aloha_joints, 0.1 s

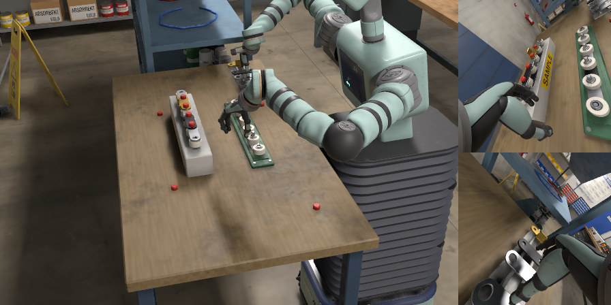R joints 112 114 -122 131 -156 108 -83, 344 -505 46, 0 -3 -100, 0 -100 3, 60, tips 13 -11 103, 13 89 104, 5 36 63. L joints 82 63 -55 116 99 -77 50, 505 98 132, 0 0 -100, -71 70 0, 50, tips 13 -8 105, 20 -70 105, 5 -70 105. Torso joints 190. Base. Camera 771 1465 936, -15 -83 -53, -98 20 -4
[1.435, 1.107, -0.960, 2.022, 1.727, -1.349, 0.868, 0.62, 0.013, -0.008, 0.105, 0.020, -0.070, 0.105, 0.005, -0.070, 0.105, 1.953, 1.988, -2.135, 2.280, -2.729, 1.893, -1.448, 0.75, 0.013, -0.011, 0.103, 0.013, 0.089, 0.104, 0.005, 0.036, 0.063, 0.190, 0.000, 0.000, 0.000]

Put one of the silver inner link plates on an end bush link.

[1.435, 1.106, -0.960, 2.022, 1.727, -1.350, 0.868, 0.62, 0.013, -0.007, 0.105, 0.020, -0.071, 0.105, 0.005, -0.070, 0.105, 1.952, 1.989, -2.134, 2.278, -2.728, 1.892, -1.450, 0.65, 0.013, -0.002, 0.106, 0.013, 0.085, 0.105, 0.005, 0.036, 0.061, 0.190, 0.000, 0.000, 0.000]
